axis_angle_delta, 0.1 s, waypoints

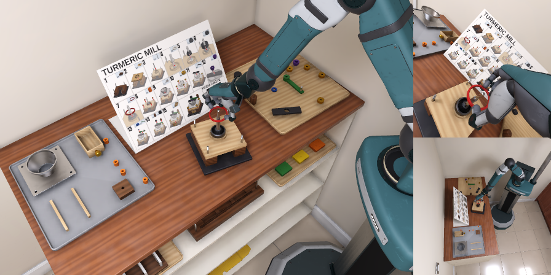R 468 -319 165, 6 4 -100, 71 -71 1, 31, tips 16 15 110, 16 79 111, 6 44 67. Base. Camera 516 454 1029, -1 -62 -78, -100 3 -1

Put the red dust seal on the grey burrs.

position: 0.0 0.0 -1.7; rotation: -0.19 -0.96 -0.22 0.1; gripper: 2.8; thumb: 0.0 0.1 0.0; index: 0.0 -0.1 0.0; middle: 0.0 0.0 0.0
base: 0.0 0.0 0.0
